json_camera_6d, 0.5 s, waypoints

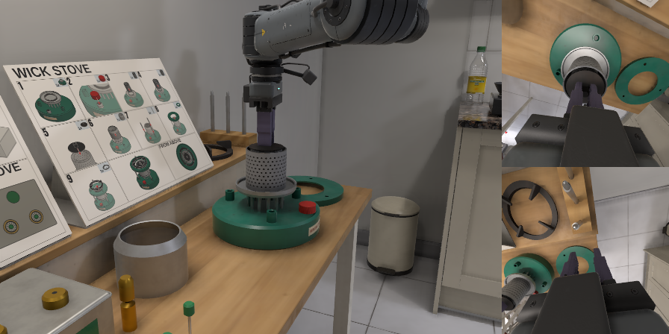R 34 -214 1266, -12 94 33, 44 -24 87, 32. L 32 -60 927, 0 96 27, 27 -26 93, 14. Base. Camera 400, 0 -96 -27
{"right": {"position": [0.034, -0.214, 1.266], "rotation": [-0.892, -0.250, 0.378, 0.436, -0.245, 0.866], "gripper": 0.032}, "left": {"position": [0.032, -0.060, 0.927], "rotation": [-0.963, -0.076, 0.260, 0.271, -0.261, 0.926], "gripper": 0.014}, "base": [0.000, 0.000, 0.000]}

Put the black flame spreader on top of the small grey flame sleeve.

{"right": {"position": [0.034, -0.215, 1.266], "rotation": [-0.892, -0.250, 0.378, 0.435, -0.245, 0.866], "gripper": 0.032}, "left": {"position": [0.033, -0.057, 0.928], "rotation": [-0.963, -0.075, 0.259, 0.270, -0.263, 0.926], "gripper": 0.030}, "base": [0.000, 0.000, 0.000]}
